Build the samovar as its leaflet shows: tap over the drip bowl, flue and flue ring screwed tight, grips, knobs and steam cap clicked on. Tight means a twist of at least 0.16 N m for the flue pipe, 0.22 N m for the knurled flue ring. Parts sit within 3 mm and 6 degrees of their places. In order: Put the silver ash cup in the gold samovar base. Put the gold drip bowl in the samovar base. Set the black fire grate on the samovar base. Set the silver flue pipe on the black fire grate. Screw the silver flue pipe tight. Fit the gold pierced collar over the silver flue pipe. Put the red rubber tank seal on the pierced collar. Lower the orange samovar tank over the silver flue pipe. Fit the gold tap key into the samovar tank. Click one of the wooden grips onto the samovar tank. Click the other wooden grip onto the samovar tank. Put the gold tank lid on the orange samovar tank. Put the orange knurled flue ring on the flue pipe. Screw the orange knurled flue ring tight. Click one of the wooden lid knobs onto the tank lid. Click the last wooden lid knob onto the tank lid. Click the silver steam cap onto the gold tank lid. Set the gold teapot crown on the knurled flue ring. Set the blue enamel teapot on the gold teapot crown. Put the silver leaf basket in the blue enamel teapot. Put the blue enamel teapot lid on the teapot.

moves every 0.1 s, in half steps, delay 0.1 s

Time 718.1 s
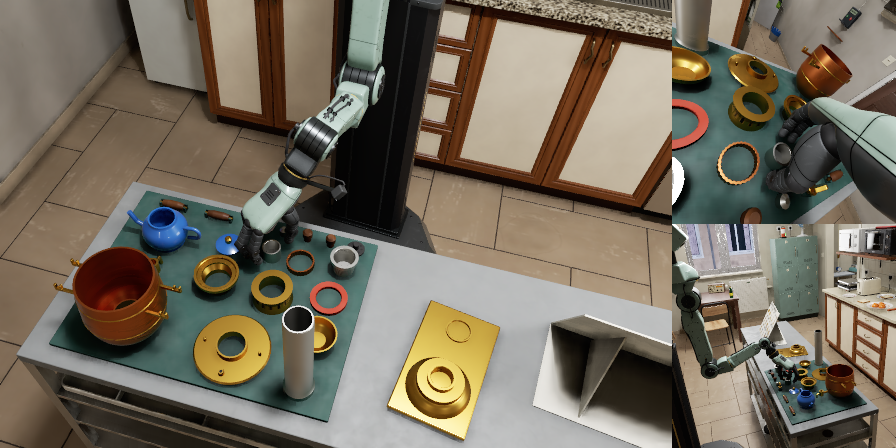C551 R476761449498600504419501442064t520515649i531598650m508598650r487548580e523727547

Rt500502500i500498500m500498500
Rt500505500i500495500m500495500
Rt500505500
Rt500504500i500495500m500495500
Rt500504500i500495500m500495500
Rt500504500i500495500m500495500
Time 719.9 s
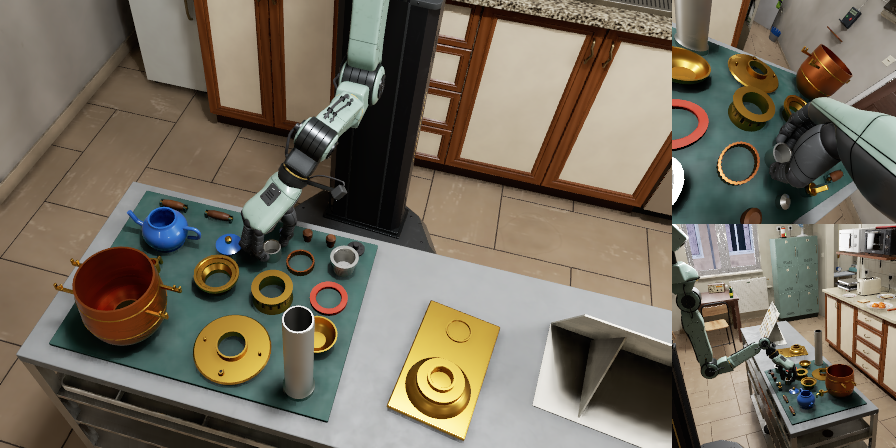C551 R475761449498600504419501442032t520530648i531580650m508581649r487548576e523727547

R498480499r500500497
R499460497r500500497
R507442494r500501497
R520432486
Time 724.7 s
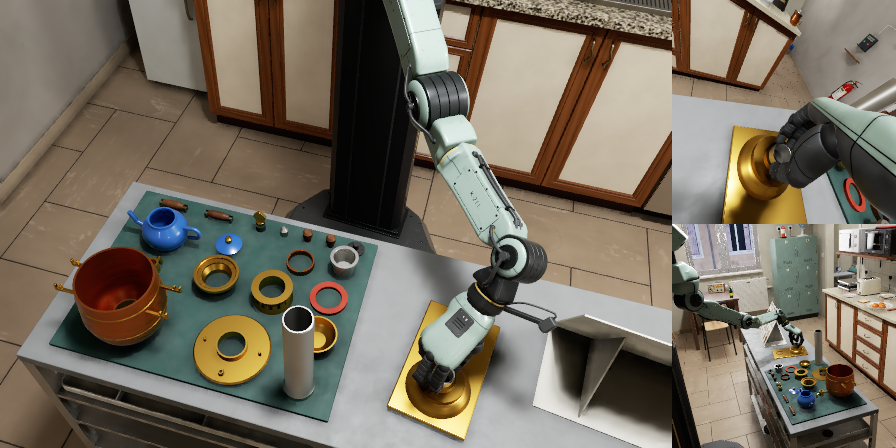C551 R558753374498600503419500442032t520529648i531580650m508580649r486552568e553681474

Rt500506499i500497499m500497499
Rt500501500i500501500m500500501
Rt500499500m500501500
Ri500501500
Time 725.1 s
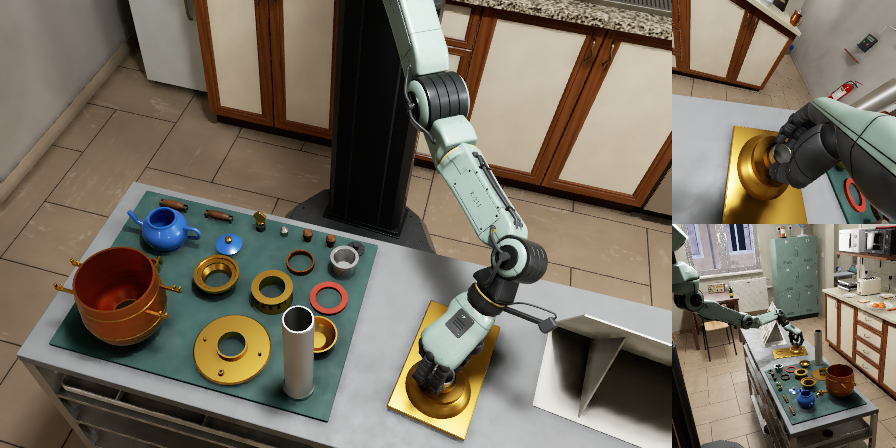C551 R558753374498600503419500442034t520528649i531581650m508580649r486552568e553681474

Rt500499500i500501500m500502500
Ri500501500m500502501
Rt500495500i500506500m500507501r500500501
Rt500492500i500512500m501512502r500498505
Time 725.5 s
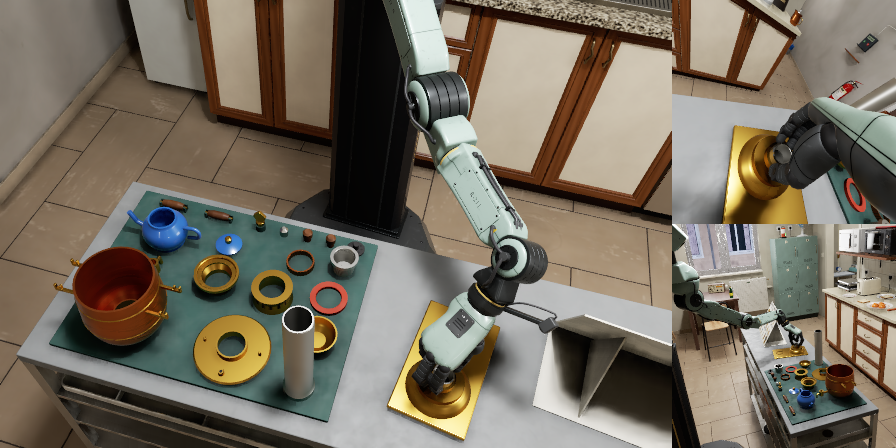C551 R558754374498600503419500442036t520527649i531582650m508581648r486552568e553681474

Rt500490500i500514500m501518502r501497508
Ri500509500m501519502r501497508
Ri500503500m500510501r500499506
R498500499m500499500r500500504
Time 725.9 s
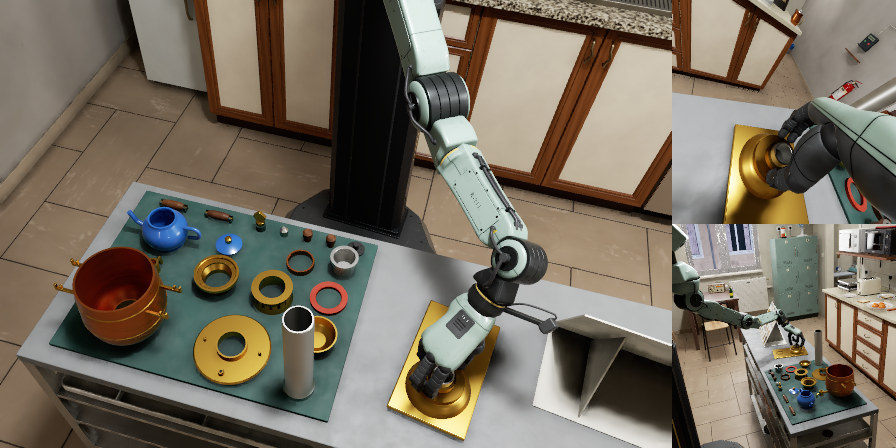C551 R558754374498600504419501442062t520517649i531596650m509600650r487548576e553681474

R497492501t500498500i500502500m500497500
R499482502t500495500i500505500m500501499
R495470502t500492500i500508500m500506500r500500501
R489458507t500489500i500510500m500509500
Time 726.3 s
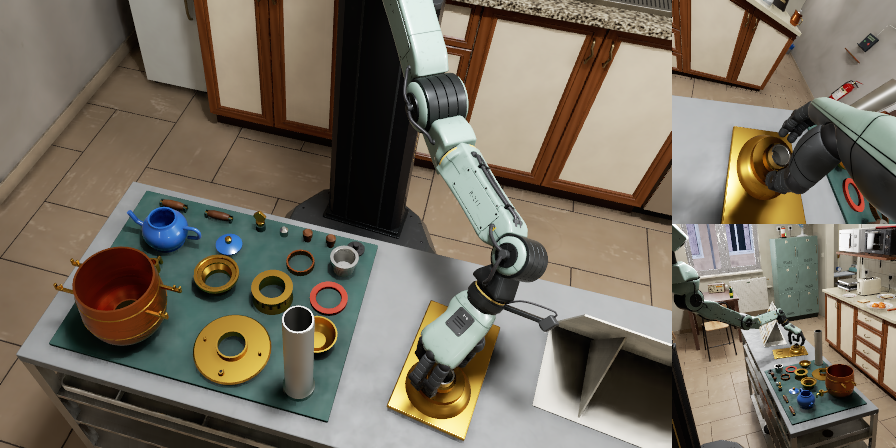C551 R558750374498600504419501442070t520512649i531601650m508601650r487549579e552683475

R483452511t500489500i500511500m500511500
R484452515t500491500i500509500m500509500
R486462514
R491476507t500497500
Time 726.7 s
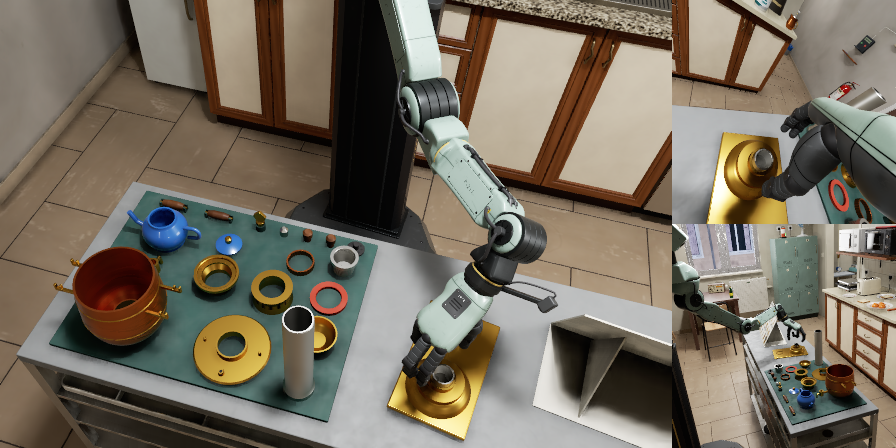C551 R555741376499600503419501442093t520501649i531612650m508612650r487549580e550688478

R495488502
hold
hold
R483502506
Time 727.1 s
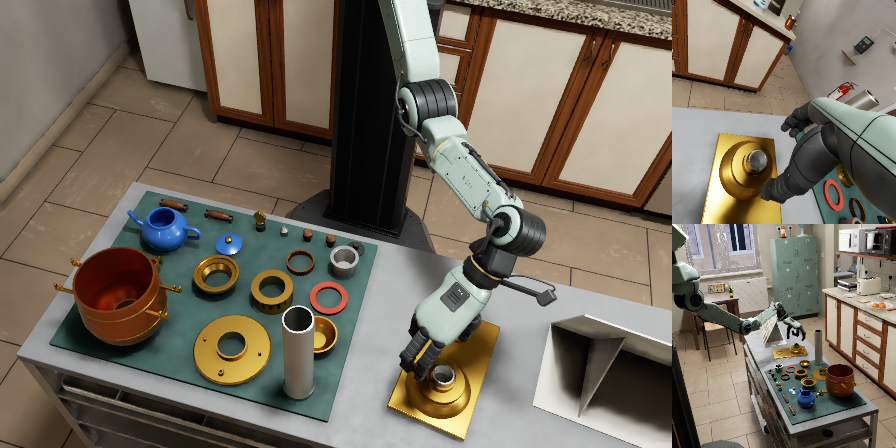C551 R554739377498600504419501442095t520499649i531613650m509613650r487549580e550689479

R465504514500502500500
R443510526500506500500
R428512533500506500500
R423514535500506500500
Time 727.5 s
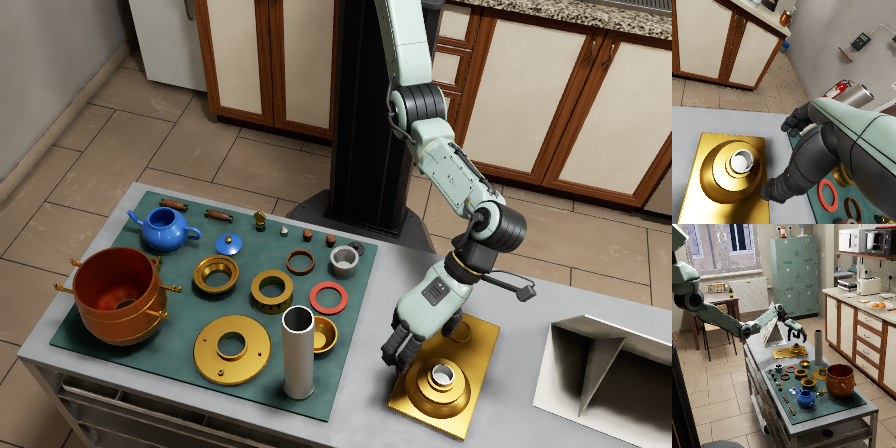C551 R545740381498600504417501444095t520499649i531613650m509613650r487549580e546694482

R425514534500508500500
R426516532500508500500
R427516530502506501500
R426514532502508501500
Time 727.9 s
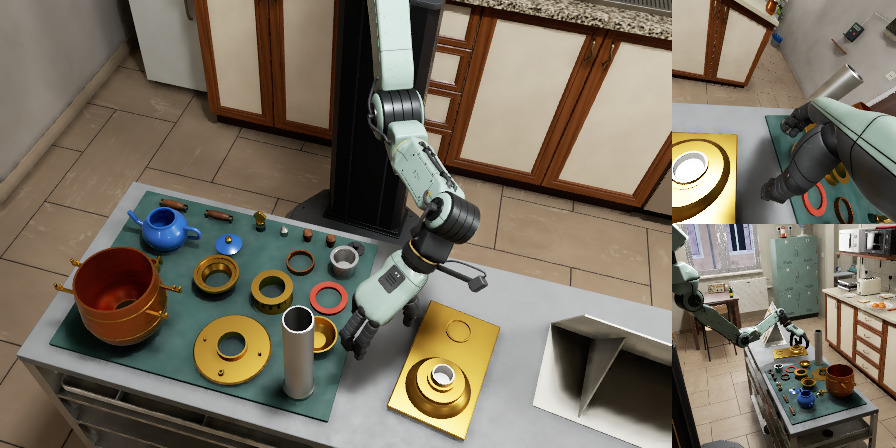C551 R526744389499600504414501449095t520499649i531613650m508613650r487549580e535704491

R423512533
R420516532499504502500
R420524525
R431532519
